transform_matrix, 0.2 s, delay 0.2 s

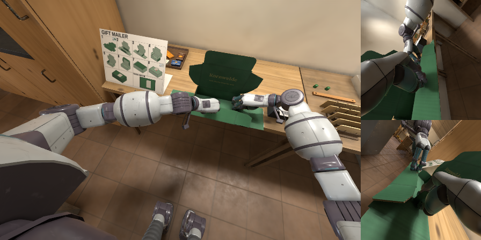R 718 -149 803, 25 36 -90, -5 93 36, 0, tips 18 50 150, 35 66 155, 5 68 154. L 631 -3 833, 53 -7 -84, -31 91 -27, 0, tips 21 -54 152, 36 -58 153, 7 -59 151. Base. Head 18 59. Camera 171 21 1436, 49 16 -86, 31 -95 0
right matrix: -0.968 -0.052 0.246 0.718 0.042 0.931 0.363 -0.149 -0.248 0.361 -0.899 0.803; gripper: 0.000; thumb: 0.018 0.050 0.150; index: 0.035 0.066 0.155; middle: 0.005 0.068 0.154
left matrix: -0.787 -0.309 0.534 0.631 -0.405 0.912 -0.068 -0.003 -0.466 -0.270 -0.842 0.833; gripper: 0.000; thumb: 0.021 -0.054 0.152; index: 0.036 -0.058 0.153; middle: 0.007 -0.059 0.151
base: 0.000 0.000 0.000
head: 0.313 1.037

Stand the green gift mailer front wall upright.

right matrix: -0.970 -0.068 0.232 0.716 0.023 0.929 0.369 -0.148 -0.240 0.363 -0.900 0.788; thumb: 0.024 0.071 0.143; index: 0.029 0.047 0.147; middle: 0.006 0.058 0.150
left matrix: -0.748 -0.267 0.608 0.613 -0.396 0.914 -0.086 -0.001 -0.533 -0.306 -0.789 0.837; thumb: 0.024 -0.077 0.142; index: 0.029 -0.047 0.147; middle: 0.007 -0.056 0.150
